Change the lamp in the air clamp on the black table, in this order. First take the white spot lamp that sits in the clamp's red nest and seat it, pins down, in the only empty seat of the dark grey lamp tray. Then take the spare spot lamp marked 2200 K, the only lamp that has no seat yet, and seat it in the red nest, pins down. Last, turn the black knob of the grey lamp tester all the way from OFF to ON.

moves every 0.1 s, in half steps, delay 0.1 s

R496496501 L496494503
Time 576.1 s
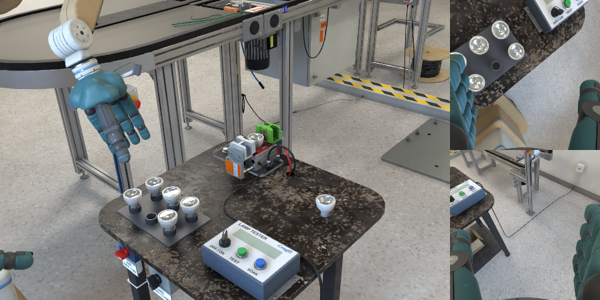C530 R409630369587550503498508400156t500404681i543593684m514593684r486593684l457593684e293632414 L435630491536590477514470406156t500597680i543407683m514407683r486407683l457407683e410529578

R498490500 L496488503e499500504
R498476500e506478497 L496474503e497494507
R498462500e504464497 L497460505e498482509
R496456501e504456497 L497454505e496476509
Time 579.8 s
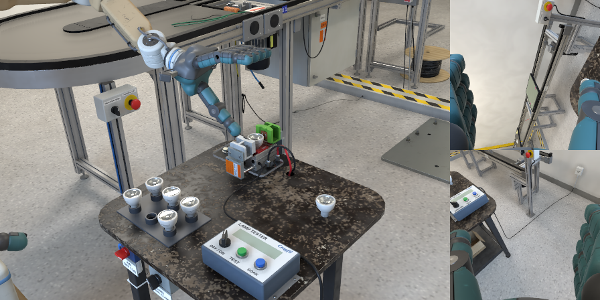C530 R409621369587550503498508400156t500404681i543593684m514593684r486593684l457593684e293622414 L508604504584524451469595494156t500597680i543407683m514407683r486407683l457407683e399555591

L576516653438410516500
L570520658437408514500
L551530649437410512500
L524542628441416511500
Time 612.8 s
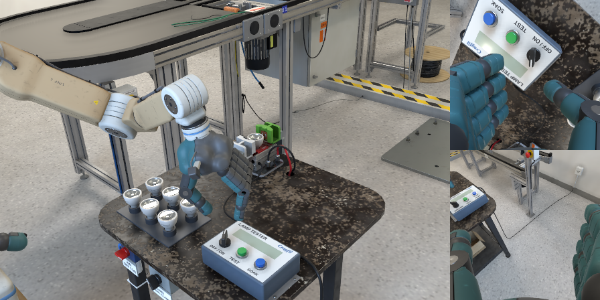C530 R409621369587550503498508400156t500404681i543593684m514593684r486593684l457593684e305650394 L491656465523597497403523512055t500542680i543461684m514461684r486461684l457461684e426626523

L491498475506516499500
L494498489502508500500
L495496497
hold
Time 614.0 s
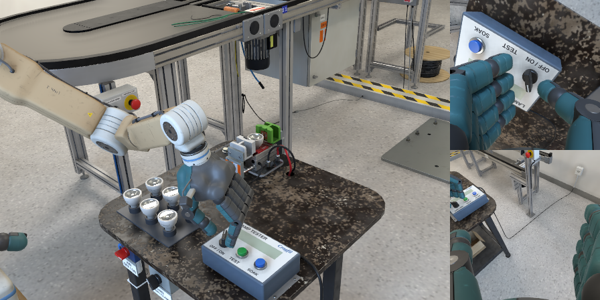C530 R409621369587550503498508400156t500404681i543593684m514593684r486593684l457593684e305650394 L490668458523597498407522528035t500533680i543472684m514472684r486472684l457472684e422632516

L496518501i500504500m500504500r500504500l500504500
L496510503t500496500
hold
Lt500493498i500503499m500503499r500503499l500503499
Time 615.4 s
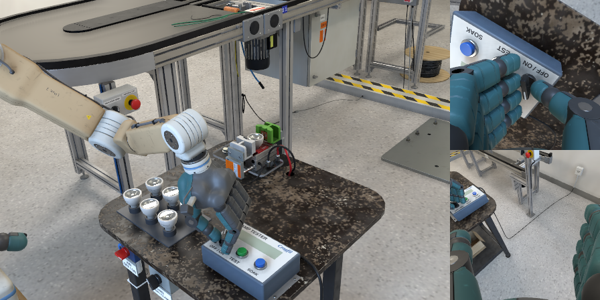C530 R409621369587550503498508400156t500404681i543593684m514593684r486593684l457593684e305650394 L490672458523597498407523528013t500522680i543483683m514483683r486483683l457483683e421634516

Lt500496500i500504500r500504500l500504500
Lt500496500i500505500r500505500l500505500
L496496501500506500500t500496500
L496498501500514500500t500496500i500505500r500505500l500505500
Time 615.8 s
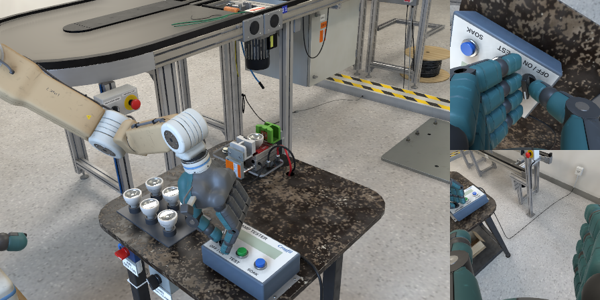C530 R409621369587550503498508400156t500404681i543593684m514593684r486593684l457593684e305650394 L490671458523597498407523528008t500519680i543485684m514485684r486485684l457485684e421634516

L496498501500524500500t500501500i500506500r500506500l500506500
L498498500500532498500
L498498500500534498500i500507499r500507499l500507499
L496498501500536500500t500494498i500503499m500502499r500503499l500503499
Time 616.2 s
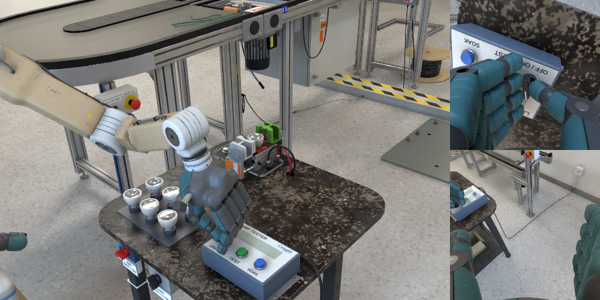C530 R409621369587550503499508400156t500404681i543593684m514593684r486593684l457593684e305650394 L490671458523597494414523546006t500519680i543487684m514487684r486487684l457487684e421634518

L494498503500536500500t500488496i500505498m500504498r500504498l500505498
L496498503500534500500t500484494i500506497m500505497r500506497l500506497
L496498503500534500500m500506497
L496498501500536500500
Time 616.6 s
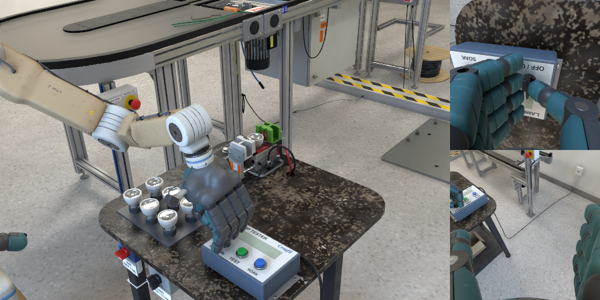C530 R409621369587550503498508400156t500404681i543593684m514593684r486593684l457593684e305650394 L490671458520597489429522567004t500518680i543487684m514487684r486487684l457488684e421633522

L496498501500536500500
L498498500500534500500
L498498500498534498500
L496496501498534498500
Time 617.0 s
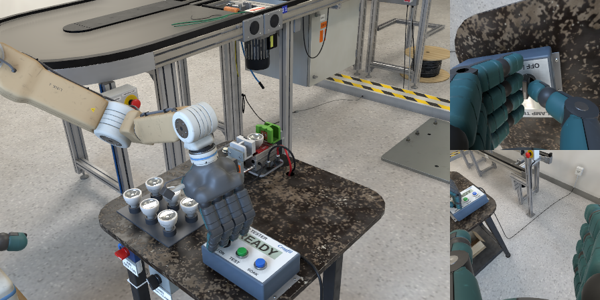C530 R409621369587550503498508400156t500404681i543593684m514593684r486593684l457593684e305650394 L490671458516597485446522582004t500517680i543487684m514487684r486487684l457487684e422631523

L498498500498534498500
L498498500500534500500
L498498500500534500500
L498498500498532498500
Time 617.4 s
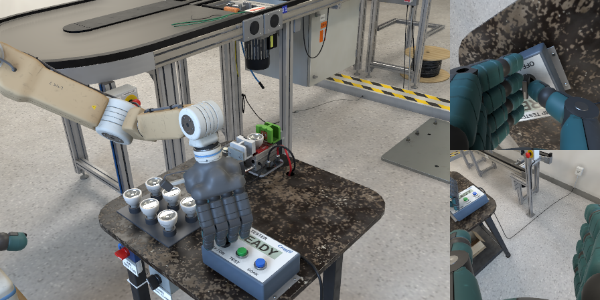C530 R409621369587550503498508400156t500404681i543593684m514593684r486593684l457593684e305650393 L491671458511598481472522594004t500517680i543487684m514487684r486487684l457487684e423630525

L498498500498526498500
L498498500498518500500
hold
hold
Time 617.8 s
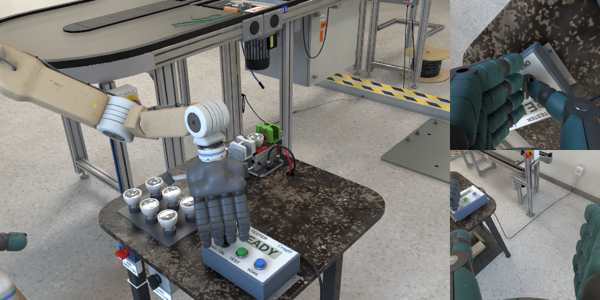C530 R409621369587550503498508400156t500404681i543593684m514593684r486593684l457593684e305650393 L491671458507597479489522597004t500517680i543487684m514487684r486487684l457487684e424628524

hold
Lt500493498i500503499m500503499r500503499l500503499
L496496501t500501500i500499500m500499500r500499500l500499500
hold
Lt500502500i500498500m500498500r500498500l500498500
Lt500503500i500498500m500498500r500498500l500498500
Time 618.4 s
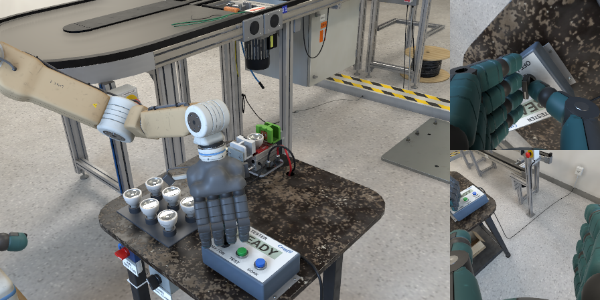C530 R409621369587550503498508400156t500404681i543593684m514593684r486593684l457593684e305650394 L491671458507597478488522597007t500518680i543486684m514486684r486486684l457486684e424628525

Lt500504500i500497500m500497500r500497500l500497500
Lt500510500i500491499m500490499r500491499l500491499
Lt500518500i500486499m500486499r500486499l500486499
L498496500t500522500i500484500m500484500r500484500l500484500
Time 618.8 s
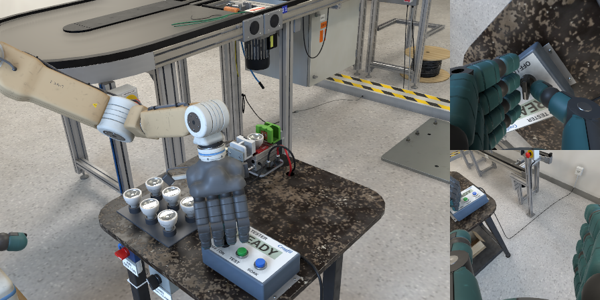C530 R409621369587550503498508400156t500404681i543593684m514593684r486593684l457593684e305650393 L491671458507597478489523597017t500523680i543480684m514480684r486480684l457480684e424628525

Lt500521500i500482500m500482500r500482500l500482500
Lt500519500i500481500m500481500r500481500l500481500
Lt500522500i500480500m500480500r500480500l500480500
Lt500523500i500485500m500485500r500485500l500485500
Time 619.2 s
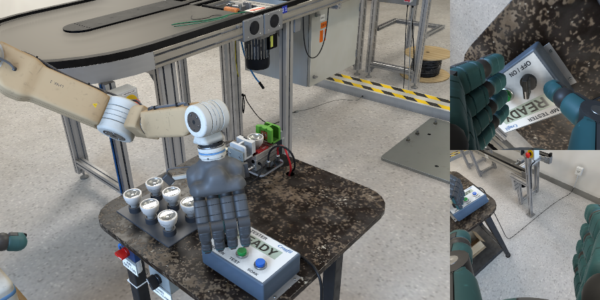C530 R409621369587550503498508400156t500404681i543593684m514593684r486593684l457593684e305650393 L491671458508597478489523597059t500543680i543459684m514459684r486459684l457459684e424628525

Lt500522499
Lt500519499
Lt500515499i500498500m500498500r500498500l500498500
L496494503t500509499
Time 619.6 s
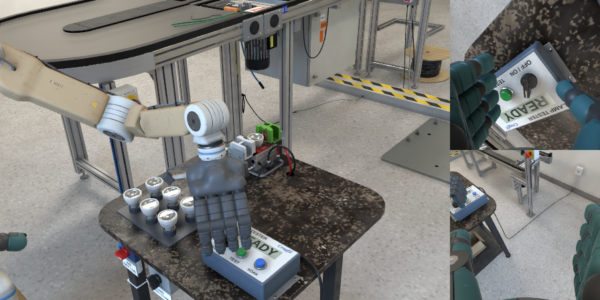C530 R409621369587550503498508400156t500404681i543593684m514593684r486593684l457593684e305650394 L491671458508597479489522597090t500563680i543447684m514447684r486447684l457447684e425628525

L496474501t500495501
L494452501499500496500t500490501
L488432502499500496500
L481420506496500491500
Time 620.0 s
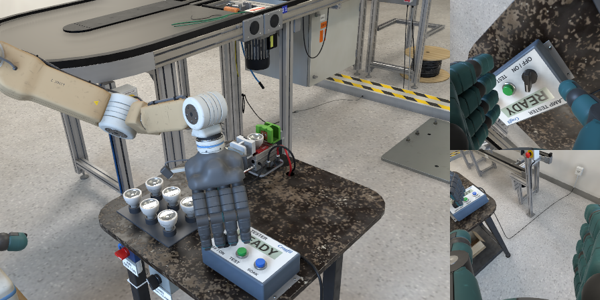C530 R409621369587550503498508400156t500404681i543593684m514593684r486593684l457593684e305650393 L490665458509597478489523597090t500562680i543447684m514447684r486447684l457447684e425626526

L470414514493500483500t500496500
L459418520490500478500
L453424523487500474500
L457442518490502478500
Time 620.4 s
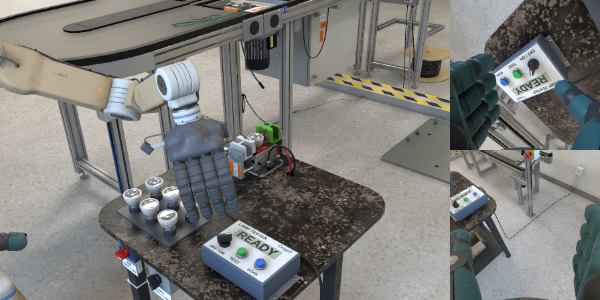C530 R409621369587550503499508400156t500404681i543593684m514593684r486593684l457593684e305650393 L485650461520594474492528596086t500558680i543447684m514447684r486447684l457447684e426621539

L468460512493502485500
L483476505495500493500
L492488501
hold
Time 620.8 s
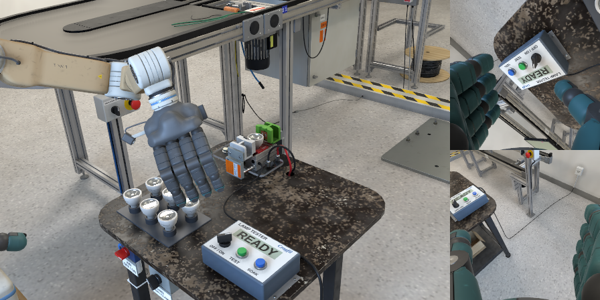C530 R409621369587550503499508400156t500404681i543593684m514593684r486593684l457593684e305650393 L479641464533589468496535594085t500558680i543447684m514447684r486447684l457447684e424613553

hold
hold
hold
hold
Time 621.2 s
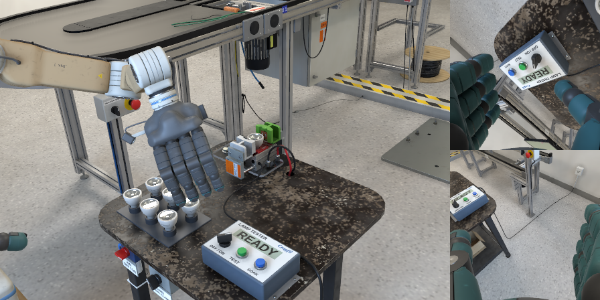C530 R409621369587550503499508400156t500404681i543593684m514593684r486593684l457593684e305650393 L478641463532589468496535594085t500558680i543447684m514447684r486447684l457447684e424613554

hold
hold
hold
hold
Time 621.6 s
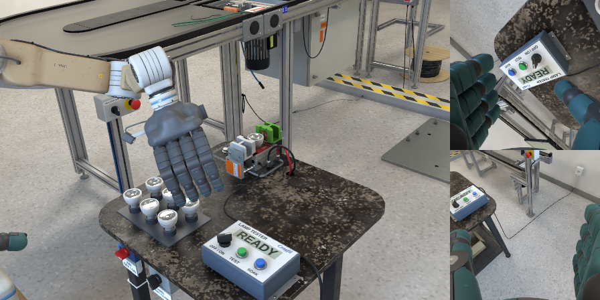C530 R409621369587550503499508400156t500404681i543593684m514593684r486593684l457593684e305650393 L478641463532589468496535594085t500558680i543447684m514447684r486447684l457447684e424613554

hold
hold
hold
hold
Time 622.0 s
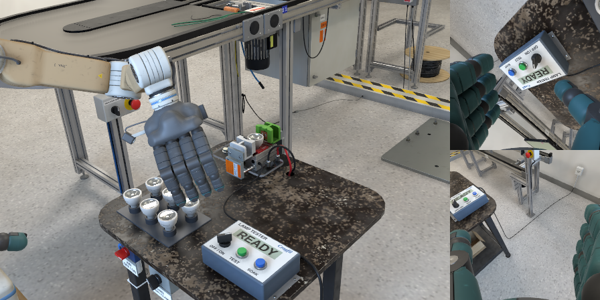C530 R409621369587550503499508400156t500404681i543593684m514593684r486593684l457593684e305650393 L478641463532589468496535594085t500558680i543447684m514447684r486447684l457447684e424613554

done
